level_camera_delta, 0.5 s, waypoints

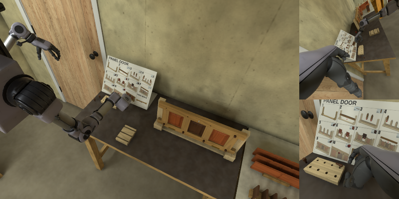R -192 1077 934, -41 87 28, 45 -7 89, 14, tips 15 26 108, 23 66 109, 5 44 74, -11 40 66, -27 38 59. L -640 768 1036, -1 100 0, -100 -1 -5, 96, tips 15 12 123, 26 -105 124, 5 -106 125, -16 -106 122, -40 -102 103. Base. Camera 1141, 2 74 67, 100 -2 0

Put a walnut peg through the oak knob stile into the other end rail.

R497501501500500500499t501500501i500500501m500500500r500500499l500500500 L498499501500500500500 B500534502
